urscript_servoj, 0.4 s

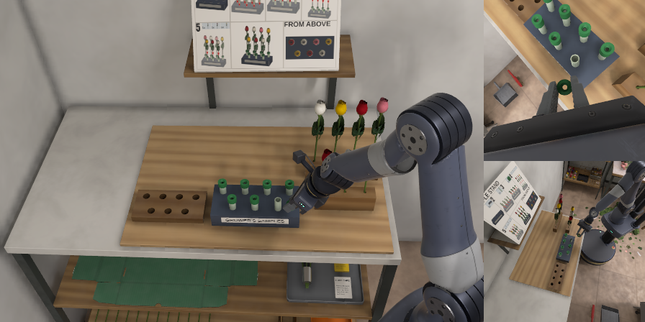R joints 6 31 109 50 16 -69, 528 2 949, 51 16 -85, 31 -95 0, 24. Torso joints 529. Base. Camera -80 624 2014, 55 -42 -72, -65 -76 -5
servoj([0.1002, 0.5336, 1.8984, 0.8746, 0.2825, -1.2112])
rq_move(199)
set_torso([0.529])
set_base([0.000, 0.000, 0.0000])

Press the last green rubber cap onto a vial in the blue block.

servoj([0.1107, 0.6895, 1.7091, 0.8123, 0.3095, -1.1532])
rq_move(255)
